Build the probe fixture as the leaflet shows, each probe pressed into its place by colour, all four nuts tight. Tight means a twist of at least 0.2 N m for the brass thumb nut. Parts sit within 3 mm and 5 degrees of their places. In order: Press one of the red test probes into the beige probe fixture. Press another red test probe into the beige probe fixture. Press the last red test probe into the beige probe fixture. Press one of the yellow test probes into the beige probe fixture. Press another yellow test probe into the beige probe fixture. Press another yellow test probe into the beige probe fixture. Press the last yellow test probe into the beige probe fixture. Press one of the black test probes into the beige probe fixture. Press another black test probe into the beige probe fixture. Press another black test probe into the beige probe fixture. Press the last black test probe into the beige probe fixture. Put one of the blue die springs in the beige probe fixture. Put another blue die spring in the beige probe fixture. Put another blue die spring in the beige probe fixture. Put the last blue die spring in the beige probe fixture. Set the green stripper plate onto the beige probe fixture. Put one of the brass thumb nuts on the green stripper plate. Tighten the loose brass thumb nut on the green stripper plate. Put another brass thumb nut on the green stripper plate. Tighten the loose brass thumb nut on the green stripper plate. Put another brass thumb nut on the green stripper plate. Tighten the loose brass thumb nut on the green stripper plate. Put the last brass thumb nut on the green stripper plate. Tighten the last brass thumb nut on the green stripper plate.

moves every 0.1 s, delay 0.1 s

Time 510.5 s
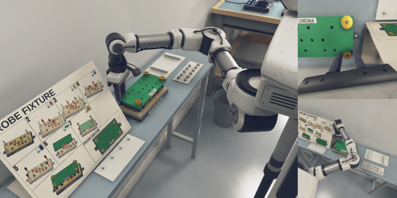C538 R471661459501600500471500404035e559610477

hold
hold
R500500500500500500465
hold
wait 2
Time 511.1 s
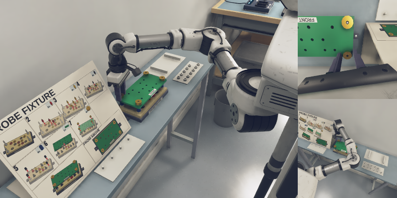C538 R471661459501600500471500404024e559610477

hold
hold
R500500500500505500500
R500500500500512500500
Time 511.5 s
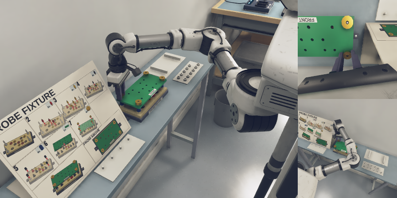C538 R471661459501600500469500405023e559610477

R500500500500523500500e500500500
R500500500500536500500
R500500500500545500500
R500500501500549500500
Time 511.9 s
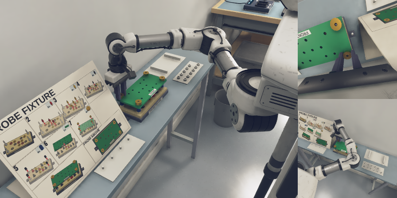C538 R471662459500600500430500428023e559609477

R500500500500550500500
R500500500500551500500
R500500500500551500500e500494499
R500500500500551500500
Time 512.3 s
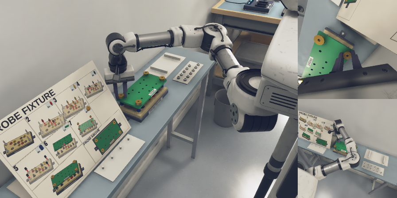C538 R471662459500600500400500491023e560605476

R500500500500551500500
R500500500500551500500
R500500500500551500500
R499500500500550500500
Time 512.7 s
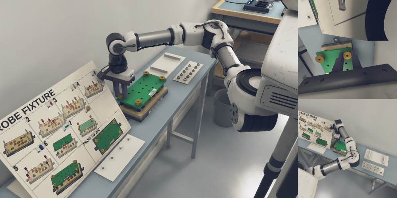C538 R471662459500600500419500559023e560601476

R499499500500542500500
R500499500500531500500e499496499
R500499500500520500500
hold
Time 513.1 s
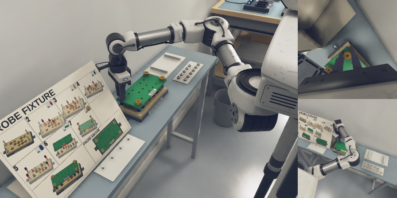C538 R471662459500600500453500588023e560599475

hold
hold
hold
hold
R500498500
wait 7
R500498500500501500514
R500498500500501500512
hold
